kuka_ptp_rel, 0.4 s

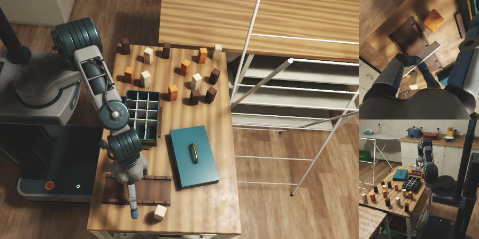R joints -34 95 38 81 0 60 -72, 419 -313 107, 1 -2 -100, 98 18 0, 0, tips 0 -9 157, 126 0 136, 0 8 156, -126 0 136. Torso joints 597. Base. Camera 492 -594 1011, 9 49 -87, 100 0 10

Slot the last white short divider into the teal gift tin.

PTP_REL {A1 -8.07, A2 5.45, A3 -3.84, A4 3.71, A5 -0.79, A6 -0.90, A7 -12.00}
SET_torso({t1 0.9})
